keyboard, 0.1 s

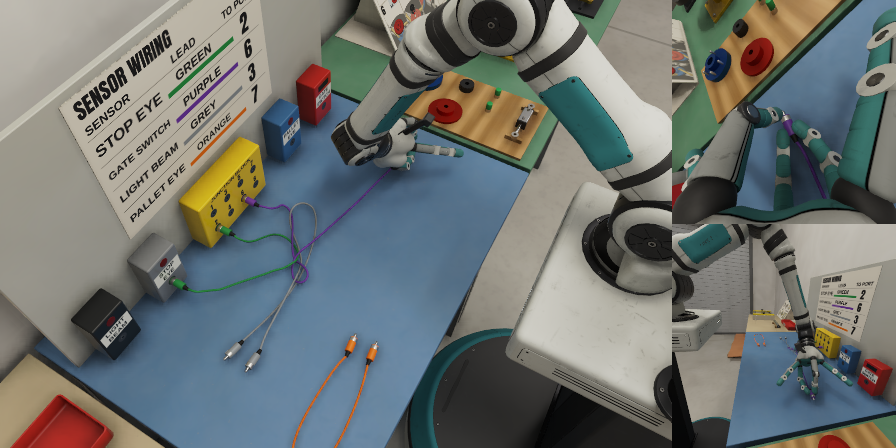R 152 918 858, 49 65 58, -41 76 -50, 19, tips 0 -16 147, 113 -36 129, 11 14 147, -11 14 147, -113 -37 129. Base. Camera 958, -1 82 58, 100 1 0

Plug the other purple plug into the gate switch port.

> r1 w6 q1 x15 ring 1 -1 -1
